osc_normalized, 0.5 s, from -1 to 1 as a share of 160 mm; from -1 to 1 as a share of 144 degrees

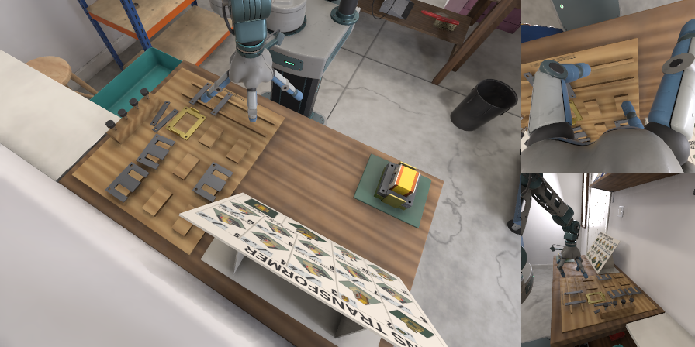R 374 84 95, 1 1 -100, 84 54 1, 84, tips 0 -52 157, 124 0 138, 0 51 157, -124 0 138. Base. Camera 758 335 617, -37 -21 -91, -51 86 1

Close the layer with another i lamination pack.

[0.005, -0.611, -0.167, -0.001, 0.002, -0.202, -0.04, 0.000, 0.000, 0.000, 0.000, 0.000, 0.000, 0.000, 0.000, 0.000, 0.000, 0.000, 0.000, 0.000, 0.000, 0.000]
